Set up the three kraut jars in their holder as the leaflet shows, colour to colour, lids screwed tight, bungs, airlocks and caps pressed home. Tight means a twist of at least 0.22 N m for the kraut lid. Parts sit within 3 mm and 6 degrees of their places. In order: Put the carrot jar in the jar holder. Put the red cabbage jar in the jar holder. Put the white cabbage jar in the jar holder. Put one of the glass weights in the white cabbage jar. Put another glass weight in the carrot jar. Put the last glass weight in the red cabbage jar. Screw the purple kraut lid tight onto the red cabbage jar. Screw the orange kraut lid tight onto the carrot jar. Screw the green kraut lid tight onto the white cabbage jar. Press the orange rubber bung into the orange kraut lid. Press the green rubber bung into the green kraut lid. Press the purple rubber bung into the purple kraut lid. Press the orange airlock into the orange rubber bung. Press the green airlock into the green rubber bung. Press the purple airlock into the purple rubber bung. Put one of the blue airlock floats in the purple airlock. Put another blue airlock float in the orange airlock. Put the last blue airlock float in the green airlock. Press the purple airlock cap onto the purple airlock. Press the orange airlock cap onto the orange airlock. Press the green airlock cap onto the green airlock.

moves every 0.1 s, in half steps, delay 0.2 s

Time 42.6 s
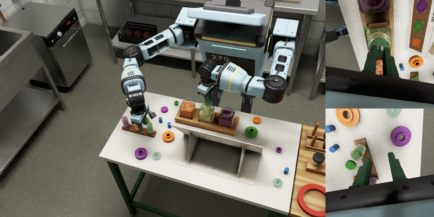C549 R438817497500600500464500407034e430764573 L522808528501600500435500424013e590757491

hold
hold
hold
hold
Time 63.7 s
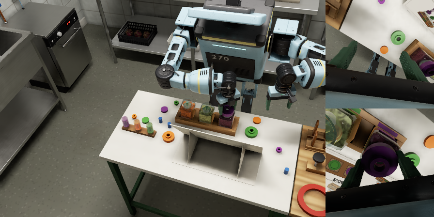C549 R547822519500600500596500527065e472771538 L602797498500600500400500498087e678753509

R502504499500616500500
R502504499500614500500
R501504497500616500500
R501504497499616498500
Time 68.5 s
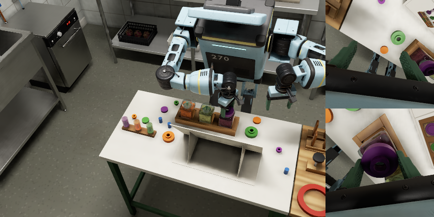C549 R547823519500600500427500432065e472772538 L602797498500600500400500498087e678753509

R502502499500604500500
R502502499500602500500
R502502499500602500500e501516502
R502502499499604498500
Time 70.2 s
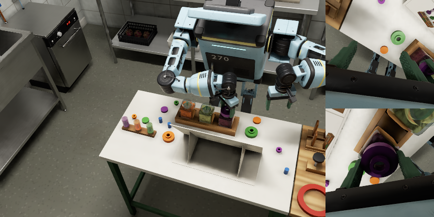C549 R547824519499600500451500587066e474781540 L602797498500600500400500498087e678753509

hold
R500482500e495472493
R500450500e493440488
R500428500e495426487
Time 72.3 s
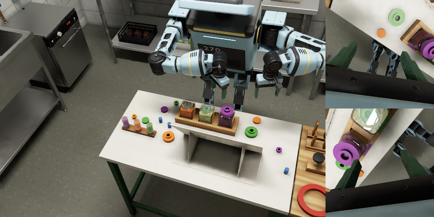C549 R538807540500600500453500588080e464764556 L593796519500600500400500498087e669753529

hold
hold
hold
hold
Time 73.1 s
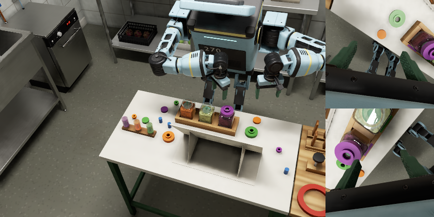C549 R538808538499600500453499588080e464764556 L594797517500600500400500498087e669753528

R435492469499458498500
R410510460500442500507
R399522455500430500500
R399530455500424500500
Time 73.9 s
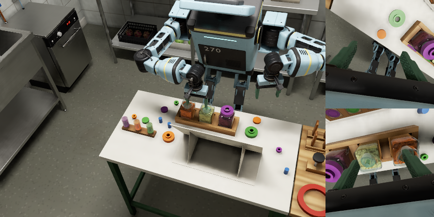C549 R505813524500600501403500526087e444766567 L594797517500600500400500498087e669753528

R411540457498422501500e474510523
R411546457500424500500e480512520
R411552457500426500500e487514516
R417564461498430501500e494520511
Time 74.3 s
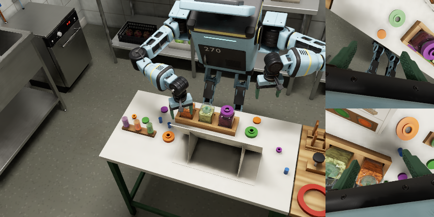C549 R485821514500600500405500468087e437767573 L594797517500600500400500498087e669754528

R432568468498440501500
R458560480498456501500
R481548490498472501500
R494522496498486501500
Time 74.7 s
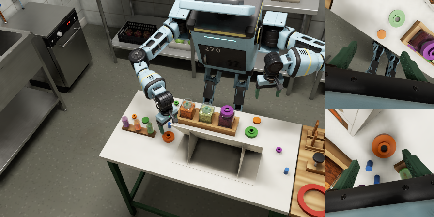C549 R468835506500600500431501427087e436772576 L594797517500600500400500498087e669753528

hold
R500500500
hold
R500508500
R502528499
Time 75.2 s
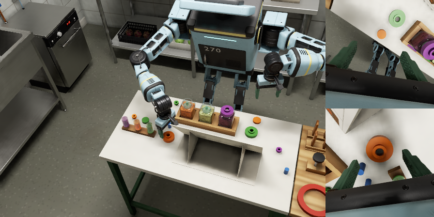C549 R467839506500600500439500421087e436774576 L594797517500600500400500498087e669753528

R502546499
R503550501
R500546500
R500538500
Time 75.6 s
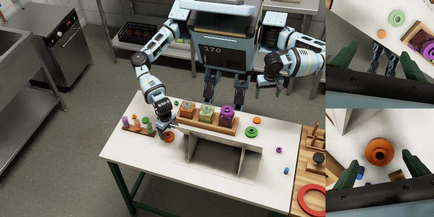C549 R467845505500600500438500421087e437777576 L594797517500600500400500498087e669753528

R500526500500500500473
R500512500
hold
hold
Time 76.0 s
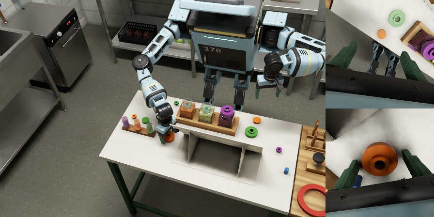C549 R467853506500600500438500421086e439781575 L594797517500600500400500498087e669753528

hold
hold
R500496500500500500493
R500486500500500500504
R501466502500488500500e491476499
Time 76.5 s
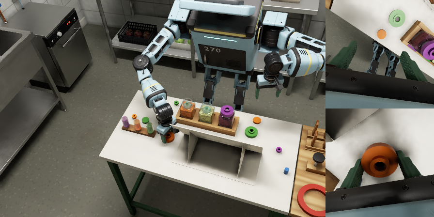C549 R467854506500600500438500421066e439782575 L594797517500600500400500498087e669753528

R505436507500458500500e484460502
R512412515500428500500e479452506
R520408524500412500500e478452509
R528414534503406501500e478456510
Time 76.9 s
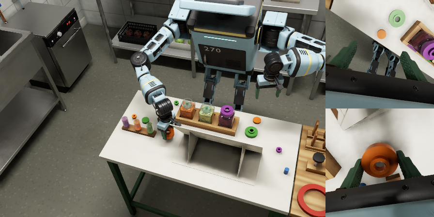C549 R468843507500600499457499410066e437777576 L594797517500600500400500498087e669753528

R533424541503404501500e481460512
R539432545502404499500e483466513
R542438548500404500500e487468511
R546444553500404500500e490472508
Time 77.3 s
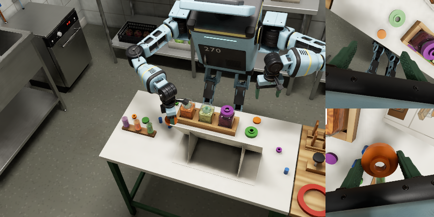C549 R474825514500600500528500404066e432767578 L594797517500600500400500498087e669753528

R547446557502404499500e492474507
R551448560502404499500e497476503
R557450564502408499500e500476500
R553462561502418499500e501482497
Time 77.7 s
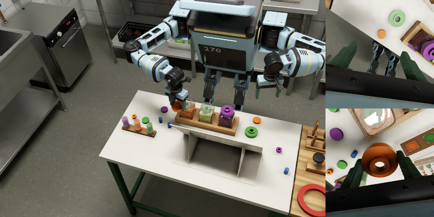C549 R484812526500600499586500448066e429760581 L594797517500600500400500498087e669753528

R541486546502438499500
R527504530502462499500
R512506515500482500500
hold
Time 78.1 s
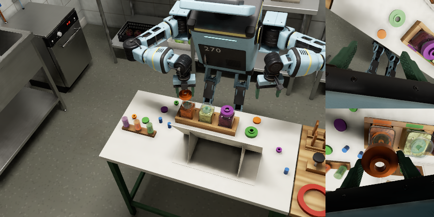C549 R495806538500600500600500501066e430757580 L594797517500600500400500498087e669753528

hold
R499526498
R499552498
R500560500
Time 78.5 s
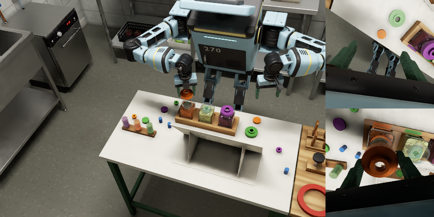C549 R496807539500600500600500505066e430757580 L594797517500600500400500498087e669753528

R500554500
R500542500
R500530500
R500516500
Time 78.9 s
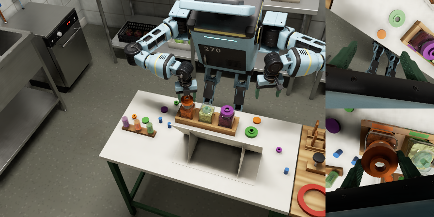C549 R495820539500600500600500505066e430764580 L594797517500600500400500498087e669753528

hold
hold
R500504500500546500500e500500500
R500504500500592500500
R499504498500608500500
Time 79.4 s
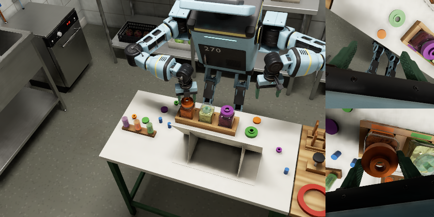C549 R496822539500600500600500505066e430766580 L594797517500600500400500498087e669753528

R501504497500610500500e500508500
R501504497500610500500
R501504497499610498500
R501504497500610500500
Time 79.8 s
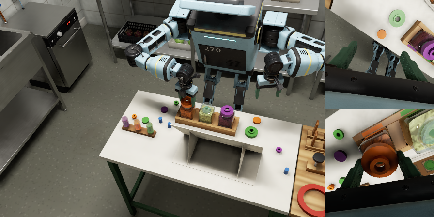C549 R496822539500600500576500435066e430767580 L594797517500600500400500498087e669753528

R501504497500610500500e500506500
R499504498500610500500
R499504498500610500500
R499504498498610501500
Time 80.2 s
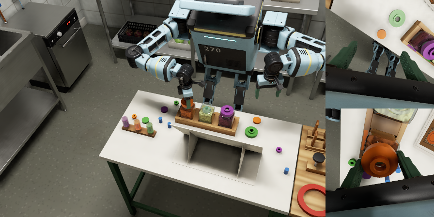C549 R496822539500600500504500400066e431769580 L594797517500600500400500498087e669753528

R499504498500610500500
R499504498500610500500e502508499
R499504498498610501500
R499504498500610500500
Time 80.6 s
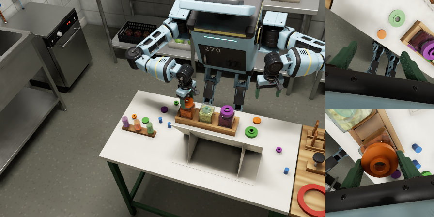C549 R496823539500600500429500430066e431772581 L594797517500600500400500498087e669753528

R499504498500610500500
R499504498500610500500e503510501
R499504498500610500500
R499504498500610500500
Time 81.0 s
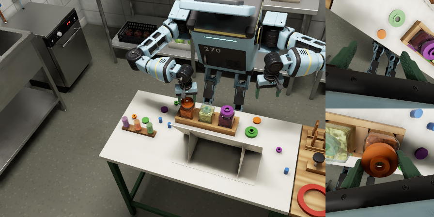C549 R496823539500600500400500506066e431774581 L594797517500600500400500498087e669753528

R499504498500608500500
R499504498500610500500e503510501
R499504498500610500500
R499504498500610500500
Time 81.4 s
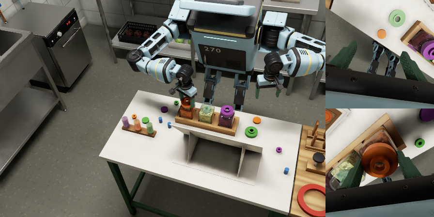C549 R495823539500600500437500577066e432777581 L594797517500600500400500498087e669753528

R500504500500602500514
R500504500500564500500
hold
hold
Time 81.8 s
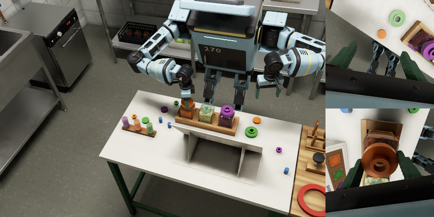C549 R495823539500600500512500599068e432780582 L594797517500600500400500498087e669753528

R500500500500492500500
R500500500500456500500e499488498
R500500500500416500500
R502500499500398500500
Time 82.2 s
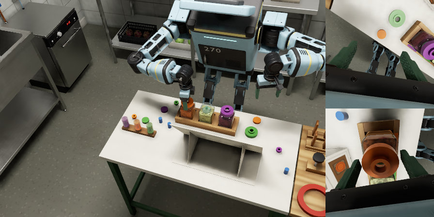C549 R495823539500600500519500598080e432780582 L594797517500600500400500498087e669753528

R500502500500394500500
R499498498500394500500e497482497
R500498500500402500500
R500500500500440500500
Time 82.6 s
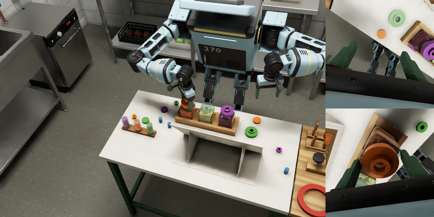C549 R495824539500600500450500587080e432778582 L594797517500600500400500498087e669753528

R500500500500480500500
R500500500
hold
R500500500500494500500
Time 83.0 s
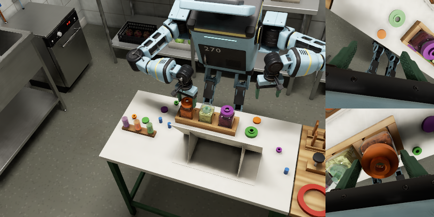C549 R495823539500600500416500554080e431776581 L594797517500600500400500498087e669753528

R500500500500456500500
R500500500500416500500
R500500500500398500500e497484497
R500500500500394500500
